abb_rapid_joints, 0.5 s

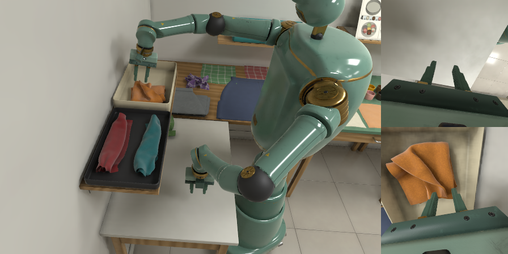R joints 97 8 -102 36 -106 91 -98, 648 -130 395, 18 7 -98, 97 15 19, 34. L joints 66 46 -107 101 83 -71 -5, 368 235 113, 0 0 -100, -100 0 0, 41. Torso joints 502. Base. Camera 423 851 1028, -1 -74 -68, -100 -4 5
T_ROB_R: MoveAbsJ [96.8,7.5,-101.9,36.2,-106.2,91.4,-98.3], vmax, fine, tool0;
T_ROB_R: g_MoveTo 34.3;
T_ROB_L: MoveAbsJ [66.2,46.0,-106.7,101.0,82.8,-71.3,-5.2], vmax, fine, tool0;
T_ROB_L: g_MoveTo 40.5;
Set_torso [502.0];
Set_base [0.0,0.0,0.0];

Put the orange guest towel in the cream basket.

T_ROB_R: MoveAbsJ [94.7,7.2,-102.0,35.8,-106.3,89.3,-97.7], vmax, fine, tool0;
Set_base [0.2,0.0,0.0];
